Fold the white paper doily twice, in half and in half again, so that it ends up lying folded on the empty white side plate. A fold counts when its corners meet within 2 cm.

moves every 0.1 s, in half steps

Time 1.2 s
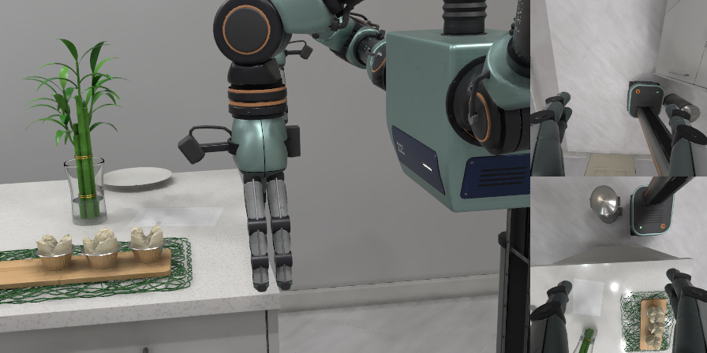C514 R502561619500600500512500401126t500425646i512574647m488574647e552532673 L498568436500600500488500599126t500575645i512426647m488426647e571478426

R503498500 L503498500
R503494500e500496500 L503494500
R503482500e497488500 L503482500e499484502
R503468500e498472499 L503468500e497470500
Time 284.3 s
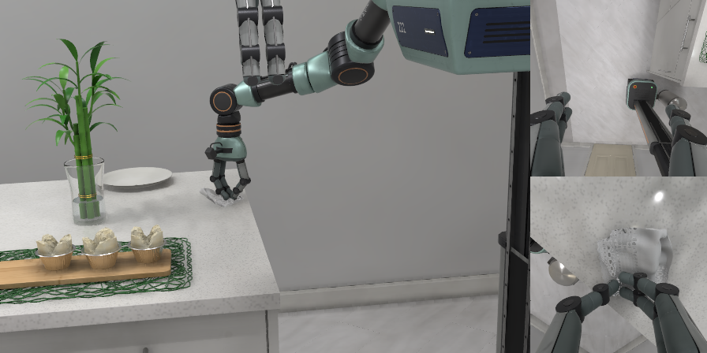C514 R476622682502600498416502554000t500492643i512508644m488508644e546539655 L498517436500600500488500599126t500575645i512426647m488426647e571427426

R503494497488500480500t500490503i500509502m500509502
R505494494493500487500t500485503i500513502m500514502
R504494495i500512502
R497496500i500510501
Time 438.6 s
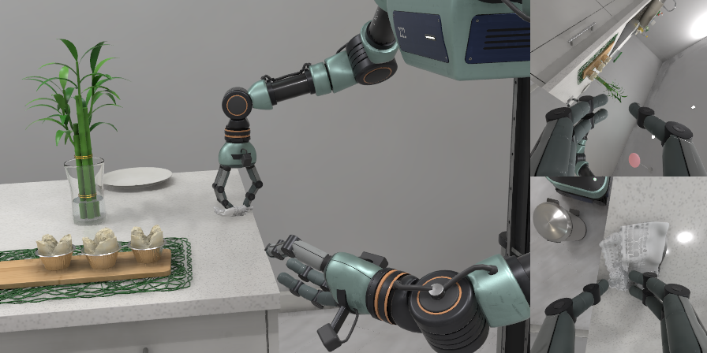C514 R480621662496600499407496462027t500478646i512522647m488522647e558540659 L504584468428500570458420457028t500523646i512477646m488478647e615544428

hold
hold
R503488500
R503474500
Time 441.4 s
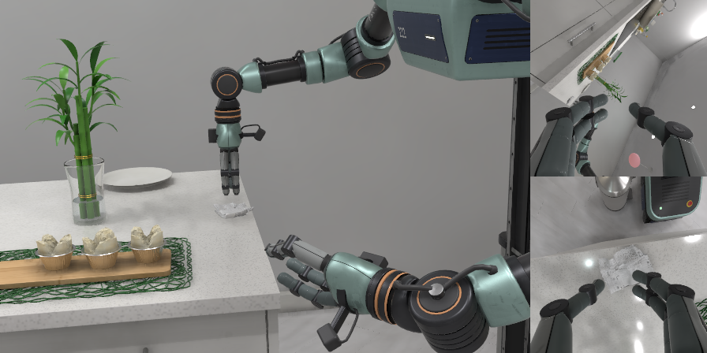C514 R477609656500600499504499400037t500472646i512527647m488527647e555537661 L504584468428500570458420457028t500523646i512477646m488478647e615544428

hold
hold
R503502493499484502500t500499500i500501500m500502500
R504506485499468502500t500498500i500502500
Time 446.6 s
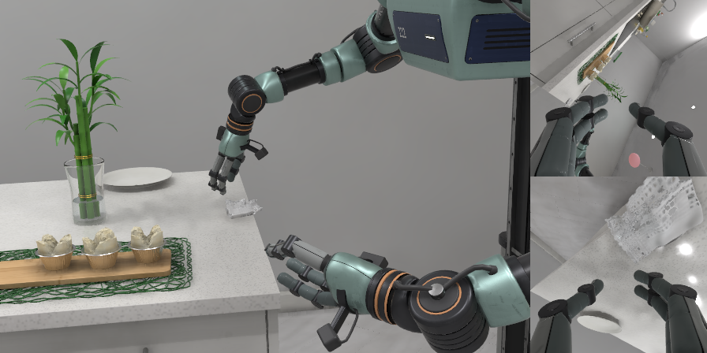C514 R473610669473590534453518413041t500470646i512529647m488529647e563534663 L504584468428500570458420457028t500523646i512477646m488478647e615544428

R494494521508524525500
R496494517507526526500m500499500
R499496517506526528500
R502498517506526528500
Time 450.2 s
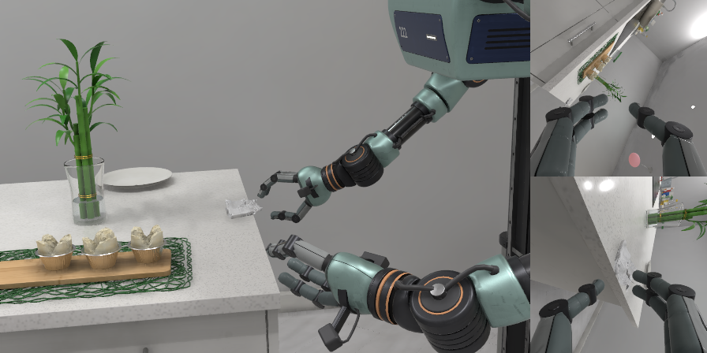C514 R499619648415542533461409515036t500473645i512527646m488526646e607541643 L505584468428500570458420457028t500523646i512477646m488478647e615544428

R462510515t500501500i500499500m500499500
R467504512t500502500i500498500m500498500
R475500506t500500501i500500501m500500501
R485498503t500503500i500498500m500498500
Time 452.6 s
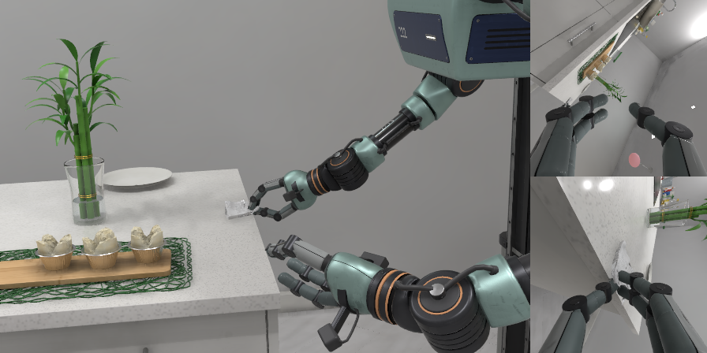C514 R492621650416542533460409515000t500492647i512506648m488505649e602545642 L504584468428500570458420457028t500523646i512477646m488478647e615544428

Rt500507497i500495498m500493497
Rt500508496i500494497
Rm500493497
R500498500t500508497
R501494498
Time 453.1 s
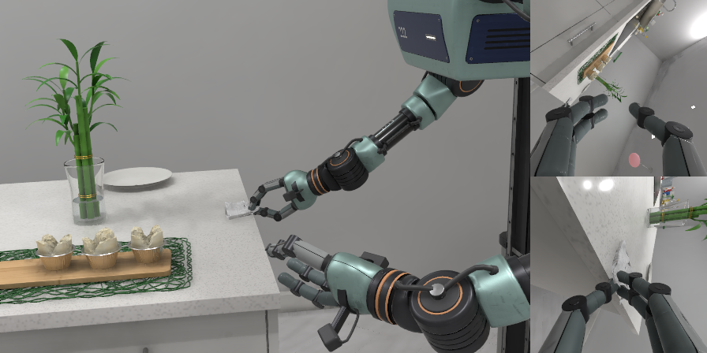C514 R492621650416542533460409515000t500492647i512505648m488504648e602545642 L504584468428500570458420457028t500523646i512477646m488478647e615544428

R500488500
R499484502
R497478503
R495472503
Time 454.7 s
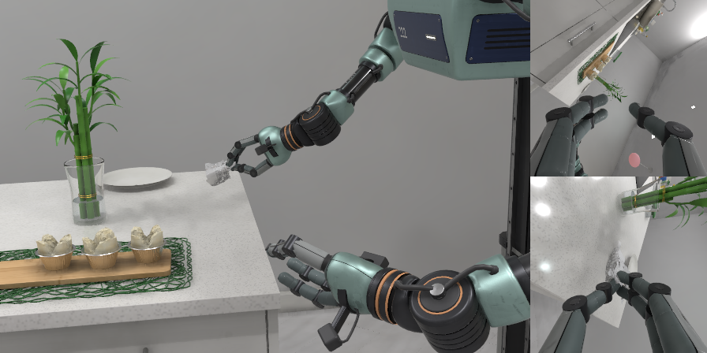C514 R478596664419543540462410519000t500493647i512505648m488504648e579520669 L504584468428500570458420457028t500523646i512477646m488478647e615544428

R429466571502512501500
R428472573502512501500
R431478573500512500500
R430480574500512500500
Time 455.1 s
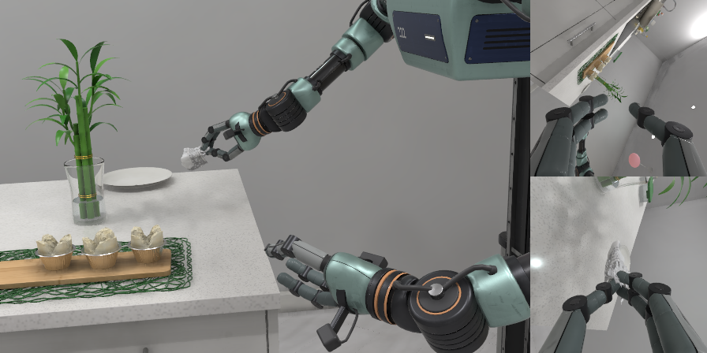C514 R463591680423542547464409522000t500493647i512505648m488503648e569518671 L504584468428500570458420457028t500523646i512477646m488478647e615544427

R427484575500512500500
R427490572502512501500
R425492573502512501500
R427496572500510500500
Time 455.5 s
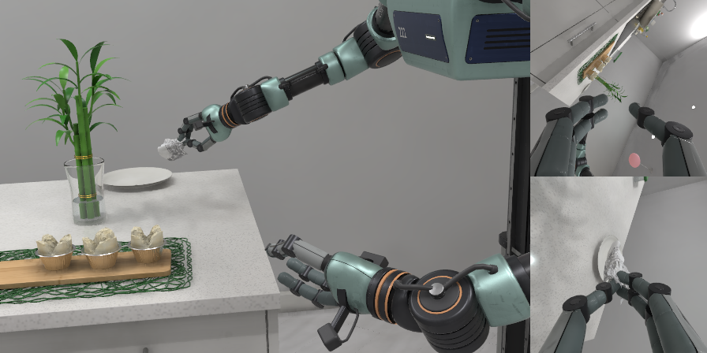C514 R449588695427542553466409525000t500493647i512505648m488503648e563533664 L504584468428500570458420457028t500523646i512477646m488478647e615544427

R425498573500510500500
R426500569502510501500
R434502560502510501500
R442504553502510501500
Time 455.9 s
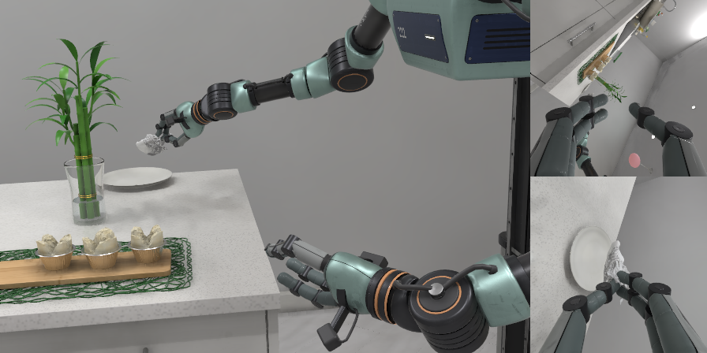C514 R431589713432542559468409528000t500493647i512505648m488503648e544543653 L504584468428500570458420457028t500523646i512477646m488478647e615544427

R455502543
R476500524500504500500
R496500505
hold
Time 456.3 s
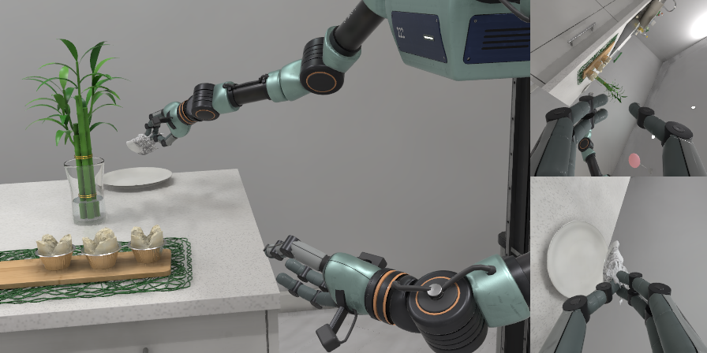C514 R425589719434542562469409529000t500493647i512505648m488503648e531542648 L504584468428500570458420457028t500523646i512477646m488478647e615544427

hold
hold
hold
hold
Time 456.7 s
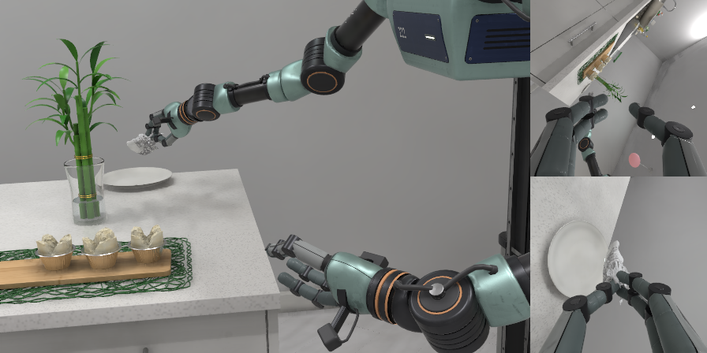C514 R425589719434542562469409529000t500493647i512505648m488503648e531542647 L504584468428500570458420457028t500523646i512477646m488478647e615544427

R503496497
hold
R503496500
hold
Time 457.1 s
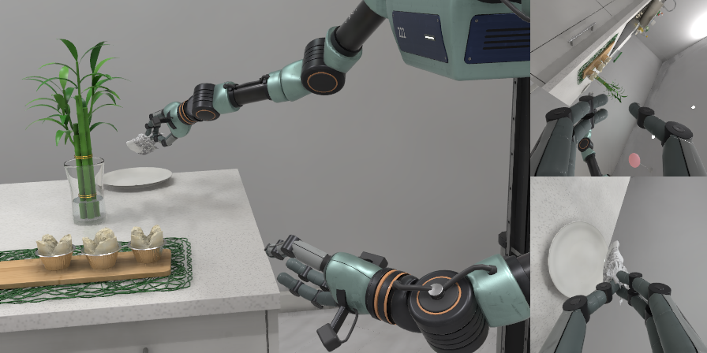C514 R425589719434542562469409529000t500493647i512505648m488503648e532542647 L504584468428500570458420457028t500523646i512477646m488478647e615544427

hold
hold
L501500498
Re505506504 L503504500e501504498
L503508500e501508498
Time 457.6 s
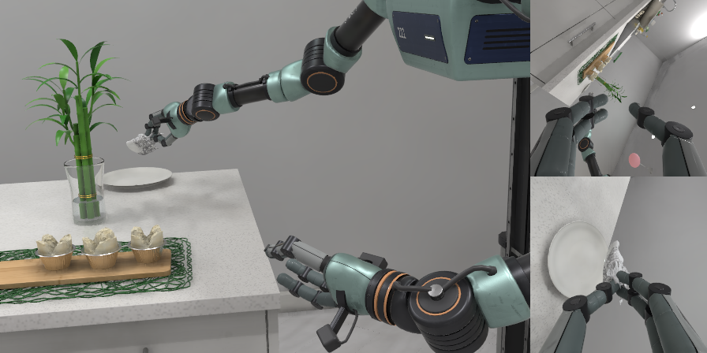C514 R425589719434542562469409529000t500493647i512505648m488503648e532542648 L504585468428500570458420457028t500523646i512477646m488478647e615545428

Re508512506 L503510500e501512498
Re508512509 L503514500e500514500
R503496500e510514510 L501518498e500518500
Re510516510 L501522498e500522500
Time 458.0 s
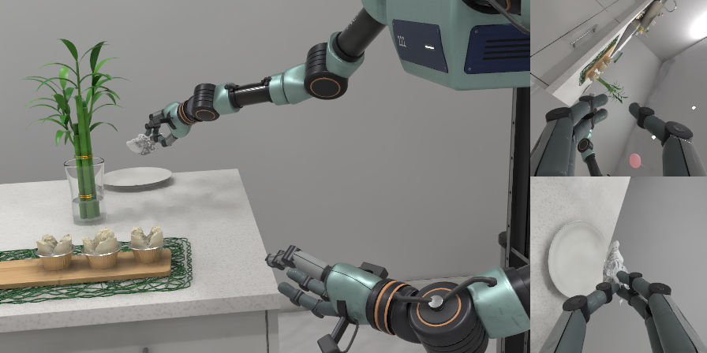C514 R425589719434542562469409529000t500493647i512505648m488503648e533545649 L504588468428500570458420457028t500523646i512477646m488478647e615548427

Re510518513 L503524500e500524500
Re510520513 L503528500e501528498
Re511522514 L503528500e501530498
R503496500e510522516 L501532498e500534500
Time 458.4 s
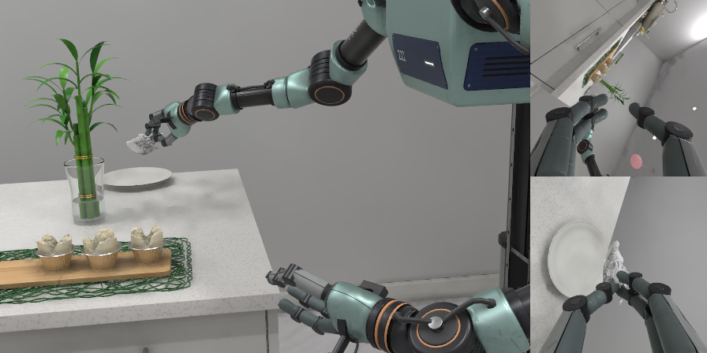C514 R425589719434542562469409529000t500493647i512505648m488503648e536550652 L504594468428500570458420457028t500523646i512477646m488478647e615554427

Re510524516 L501534498e500536500
Re510524516 L501538498e500538500
Re509524518 L503538500e500540500
Re509524518 L503542500e502542501
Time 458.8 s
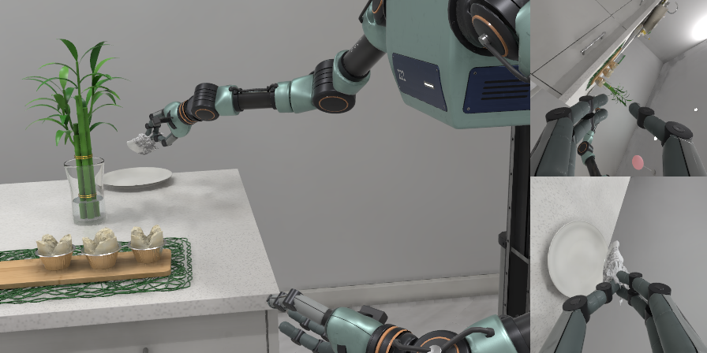C514 R425589719434542562469409529000t500493647i512505648m488503648e538555656 L504603468428500570458420457028t500523646i512477646m488478647e615563428

Re507524516 L503542500e502542501
Re507522516 L501544498e500544503
Re506522515 L501544498e500544503
Re506522515 L501544498e500544503
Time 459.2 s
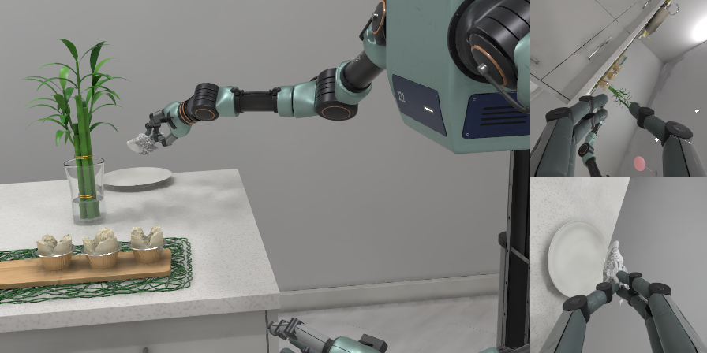C514 R425589719434542562469409529000t500493647i512505648m488503648e540560659 L504612468428500570458420457028t500523646i512477646m488478647e615572428

Re504522514 L503546500e500546503
Re504522514 L503546500e500546503
Re503520513 L501542498e502542501
Re503520513 L501540498e500540500
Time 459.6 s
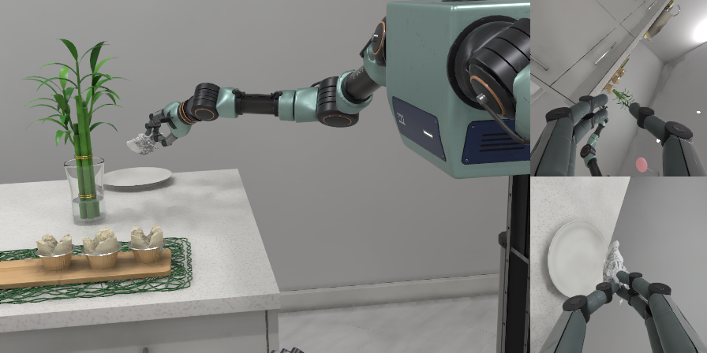C514 R425589719434542562469409529000t500493647i512505648m488503648e541565662 L504622468428500570458420457028t500523646i512477646m488478647e615582429

Re503520513 L503540500e502540501
Re501520511 L503540500e502540501
Re500520510 L501538498e501538498
Re500522510 L501538498e501538498
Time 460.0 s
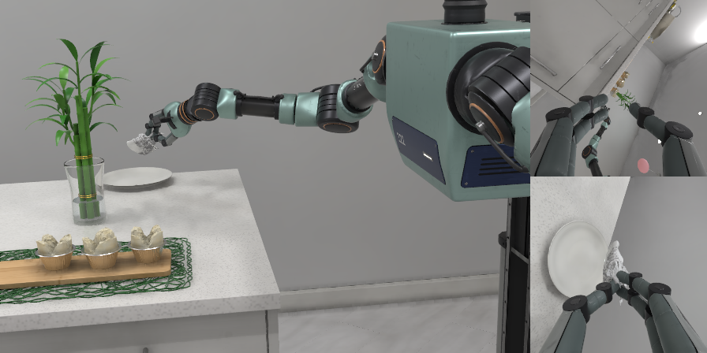C514 R425589719434542562469409529000t500493647i512505648m488503648e541569664 L504630468428500570458420457028t500523646i512477646m488478647e615591429

Re501522508 L501538498e503538497
Re501522508 L503536500e501536496
Re499522507 L503534500e502534494
Re498524506 L501530498e502532491
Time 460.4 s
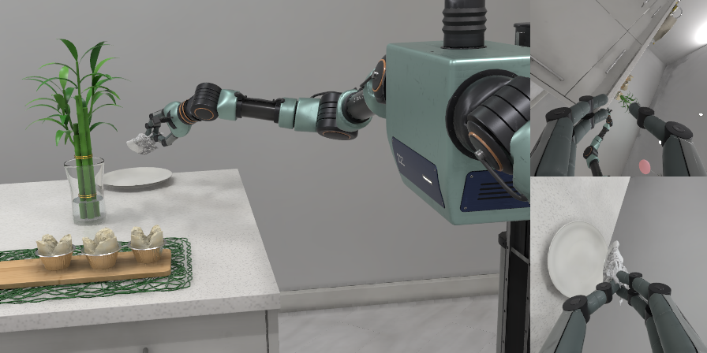C514 R425589719434542562469409529000t500493647i512505648m488503648e541574666 L504639468428500570458420457028t500523646i512477646m488478647e615599428

R503498500e499520504 L501526498e502528494
Re497518503 L501526498e501526498
Re497516503 L503524500e502524501
Re499514502 L503520500e502522501
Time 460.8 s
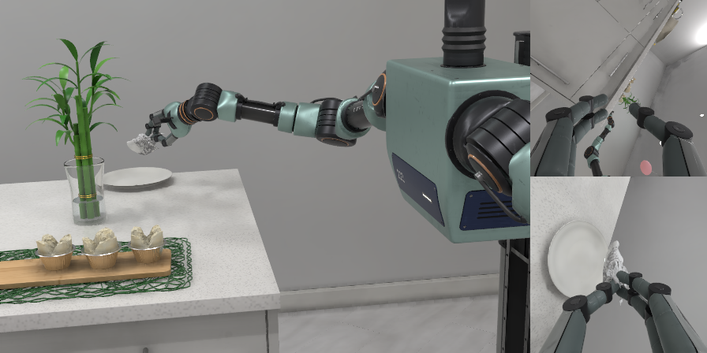C514 R425589719434542562469409529000t500493647i512505648m488503648e541578667 L504645468428500570458420457028t500523646i512477646m488478647e615605427

Re499512502 L501516498e502516501
L501512498e500514500
L501508498e502510501
L503504500e502506501
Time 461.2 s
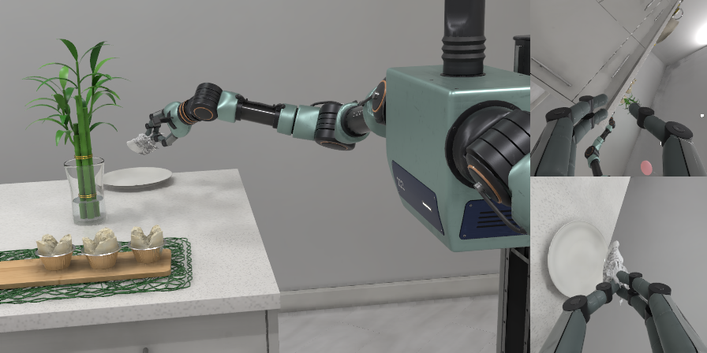C514 R425589719434542562469409529000t500493647i512505648m488503648e540580667 L504648468428500570458420457028t500523646i512477646m488478647e615608427

L503502500
hold
hold
R476516524
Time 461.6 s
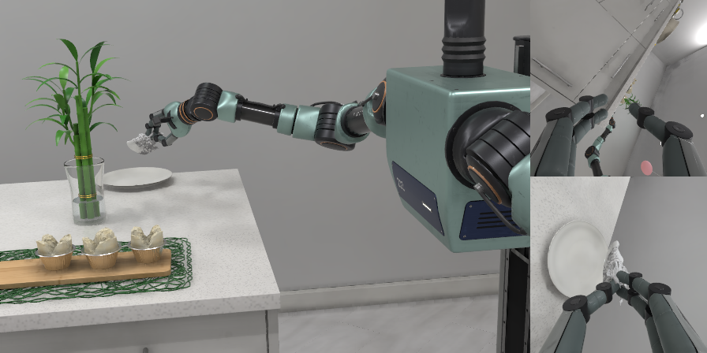C514 R425589720434542562469409529000t500493647i512505648m488503648e540580667 L504648468428500570458420457028t500523646i512477646m488478647e615608427

R449536547
R441552545
R450554537503500500500
R469552526501500498500
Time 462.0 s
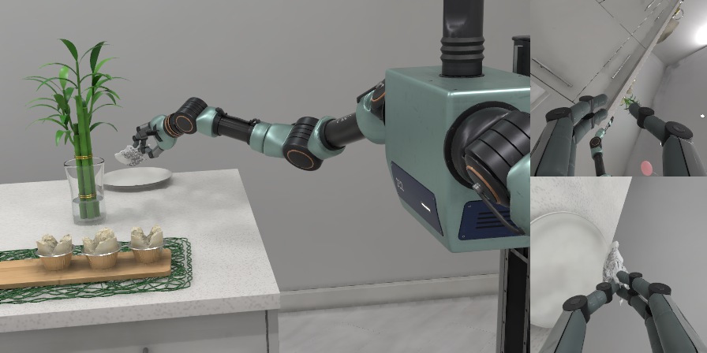C514 R413601729434543562469410529000t500493647i512505648m488503648e523586656 L504648468428500570458420457028t500523646i512477646m488478647e615608427

R483550515
R496544505498500496500
R504538495495500493500
R509530492493500492500
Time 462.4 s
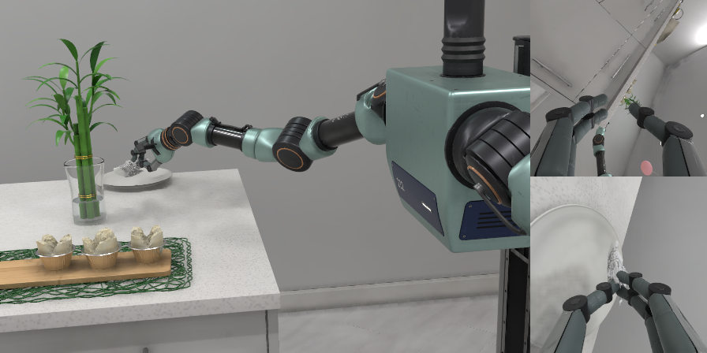C514 R412610730435547560465412532000t500493647i512505648m488503648e517585652 L504648468428500570458420457028t500523646i512477646m488478647e615608427

R513528490492500491500
R512520492492500491500
R508514493492500494500
R504506495494500495500
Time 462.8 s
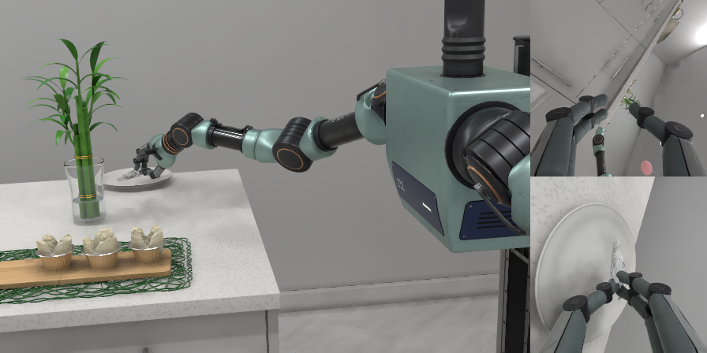C514 R414615729438554557461416536000t500493647i512505648m488503648e517586651 L504648468428500570458420457028t500523646i512477646m488478647e615608427

hold
hold
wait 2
R504496498
R504496501
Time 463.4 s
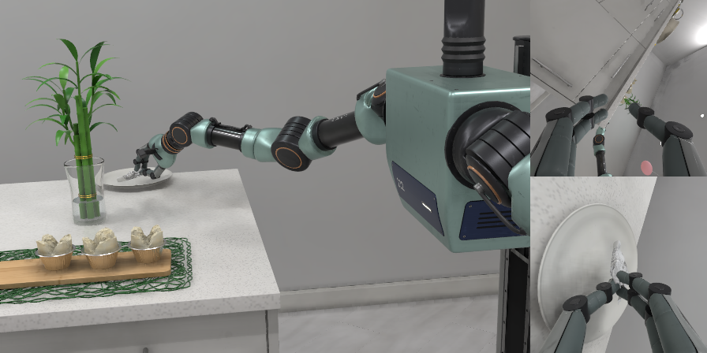C514 R414615729439555557460416537000t500494647i512505648m488503648e516585651 L504648468428500570458420457028t500523646i512477646m488478647e615608427

R504496501
hold
hold
R499492502
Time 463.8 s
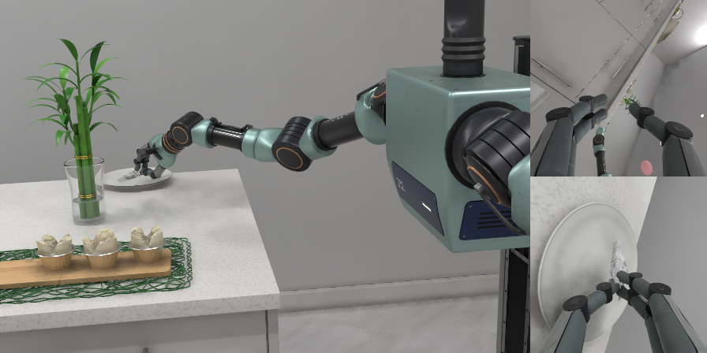C514 R414615729439555557460416537000t500494647i512505648m488503648e517585651 L504648468428500570458420457028t500523646i512477646m488478647e615608427

R497488503498500499500t500505498i500496498m500496498
R496486505497500497500t500497499i500504499m500505499
R496488505497500495500t500499499i500501499m500503499
R497488500t500490499i500509499m500512499
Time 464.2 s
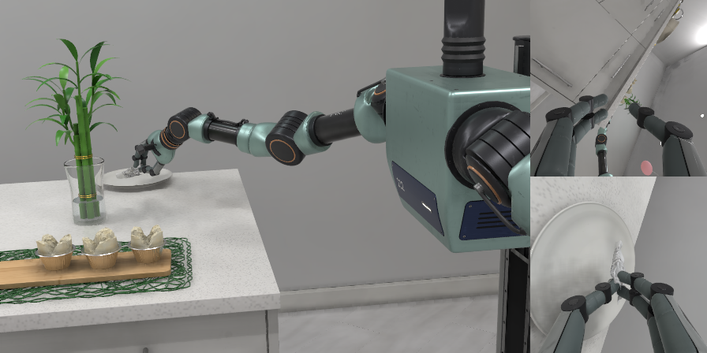C514 R413613730440557556458418538000t500492646i512507647m488505647e513580650 L504648468428500570458420457028t500523646i512477646m488478647e615608427

R501488498t500496500i500503500m500505500
R508490496t500490500i500510500m500511500
R515492491498500499500t500486500i500515500m500515500
R520496485
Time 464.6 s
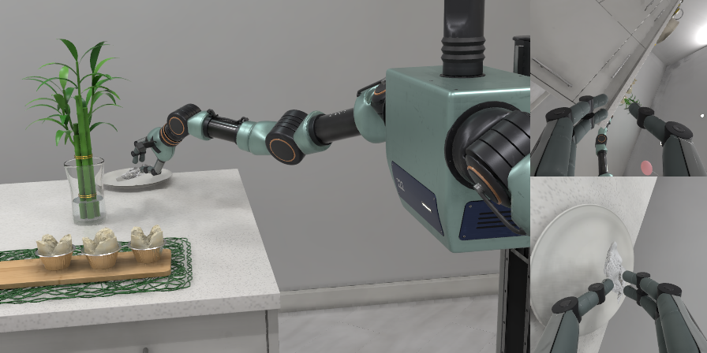C514 R414612729441558556457419539017t500482646i512516647m488516647e514582651 L504648468428500570458420457028t500523646i512477646m488478647e615608427

R522494482498500499500
R522492479
R522488479
R522480482
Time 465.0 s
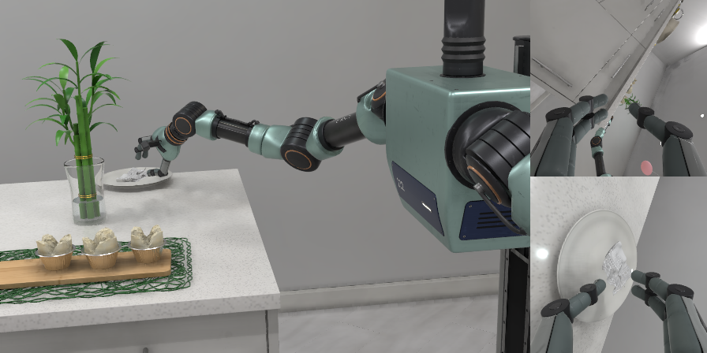C514 R418610725441559555457419539034t500473646i512525647m488525647e522587655 L504648468428500570458420457028t500523646i512477646m488478647e615608427

R519468482
R516452487
R513442490
R508460493
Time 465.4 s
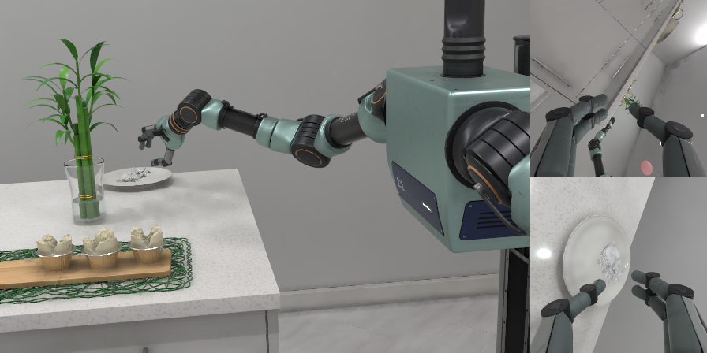C514 R421603723441559556457419539035t500473646i512525647m488526647e527585659 L504648468428500570458420457028t500523646i512477646m488478647e615608427

hold
hold
R500498500
hold
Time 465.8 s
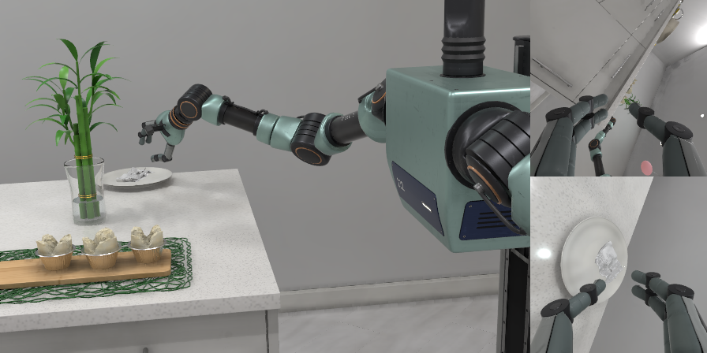C514 R422600722441559555457419540035t500473646i512525647m488526647e527585659 L504648468428500570458420457028t500523646i512477646m488478647e615608427

hold
R523468485503500505500t500496500i500504500m500504500
R541440469508500509500
R546434462508500509500t500488500i500512500m500512500
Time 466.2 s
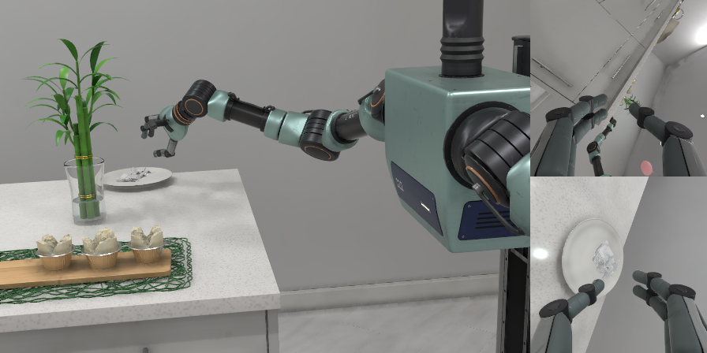C514 R425594719439555557459416537040t500471646i512528647m488528647e535582664 L504648468428500570458420457028t500523646i512477646m488478647e615608427

R540442466507500508500t500482500i500519500m500518500
R528454471505500507500t500476500i500525500m500524500
R514476483t500476500i500525500m500525500 L498500499
R503492493
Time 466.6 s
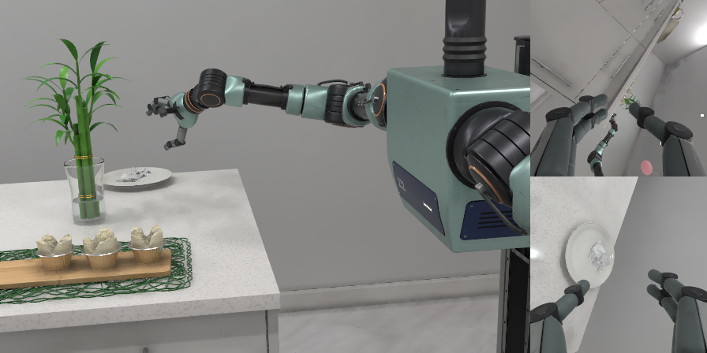C514 R431585714437550560464413534088t500447646i512552647m488552647e546568672 L504648468428500570458420457028t500523646i512477646m488478647e615608428

R501498498
hold
hold
hold
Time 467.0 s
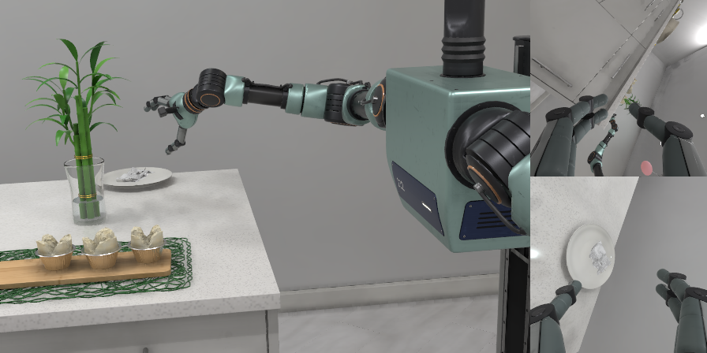C514 R431585713437550559463413534104t500439646i512561647m488561647e546567672 L504648468428500570458420457028t500523646i512477646m488478647e615608428

hold
hold
hold
hold
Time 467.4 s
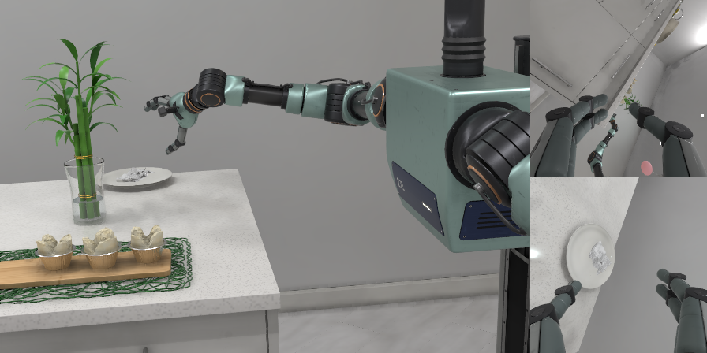C514 R431585713437550559463413534105t500439646i512561647m488561647e546567672 L504648468428500570458420457028t500523646i512477646m488478647e615608428

hold
hold
hold
hold
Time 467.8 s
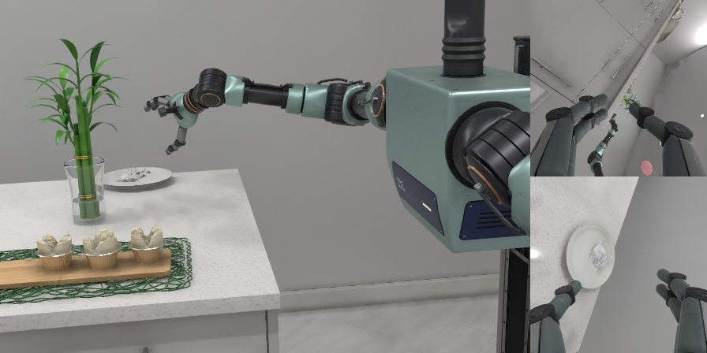C514 R431585713437550559463413534105t500439646i512561647m488561647e546567672 L504648468428500570458420457028t500523646i512477646m488478647e615608428

done
